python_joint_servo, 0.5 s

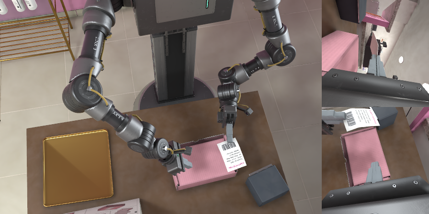R joints 89 24 -125 85 -22 11 -114, 592 -88 958, 11 54 -83, 99 -3 11, 0. L joints 23 23 -89 96 69 -18 -67, 525 88 956, 97 -24 0, 0 0 100, 0. Torso joints 867. Base. Camera 1062 -228 2391, -45 5 -89, 19 98 -4
right.servo_j([1.556, 0.412, -2.177, 1.481, -0.388, 0.190, -1.988])
right.gripper.move(0.000)
left.servo_j([0.409, 0.397, -1.562, 1.684, 1.200, -0.312, -1.178])
left.gripper.move(0.000)
torso.move(0.867)
base.move(0.000, 0.000, 0.000)

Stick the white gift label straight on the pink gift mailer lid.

right.servo_j([1.559, 0.411, -2.176, 1.484, -0.391, 0.189, -1.985])
left.servo_j([0.388, 0.217, -1.606, 1.497, 1.146, -0.267, -1.141])
torso.move(0.865)
